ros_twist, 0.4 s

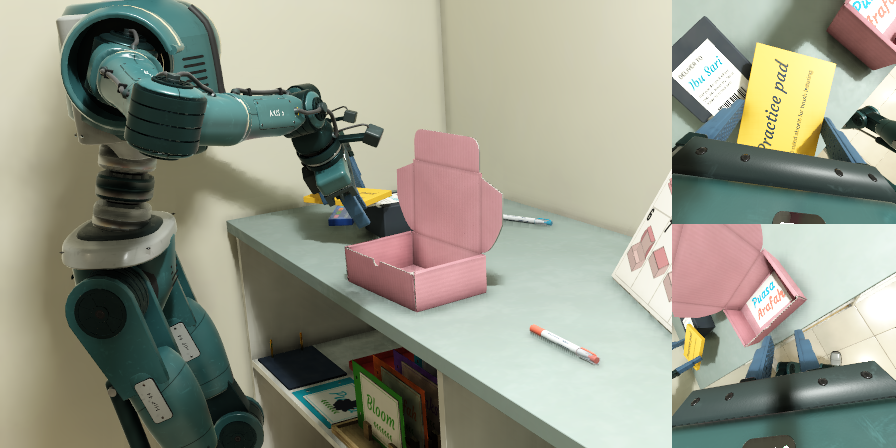R 380 -169 982, 37 41 -83, 9 -91 -41, 30. L 350 285 916, 33 -23 -91, -59 -81 -1, 104. Base. Camera 377 -1607 1338, -2 97 -25, 100 0 -8

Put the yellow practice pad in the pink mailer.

right_twist: {linear: {x: 0.000, y: 0.000, z: 0.000}, angular: {x: 0.00, y: 0.00, z: 0.00}}
right_gripper: {position: 0.030}
left_twist: {linear: {x: -0.039, y: -0.184, z: -0.005}, angular: {x: 0.01, y: 0.01, z: -0.63}}
left_gripper: {position: 0.097}
cmd_vel: {linear: {x: 0.000, y: 0.000}, angular: {z: 0.000}}
